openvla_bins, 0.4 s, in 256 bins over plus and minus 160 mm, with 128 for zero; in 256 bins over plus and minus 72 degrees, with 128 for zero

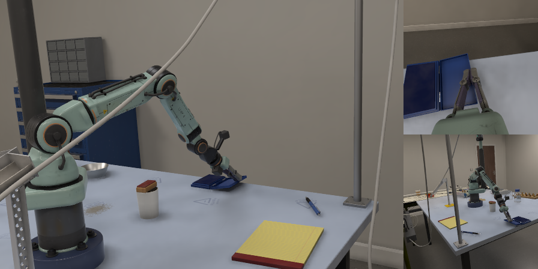R 107 131 1442, 60 50 63, 78 -19 -59, 1. Camera 1211, -6 -98 -20

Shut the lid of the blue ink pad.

106 105 138 94 140 80 0
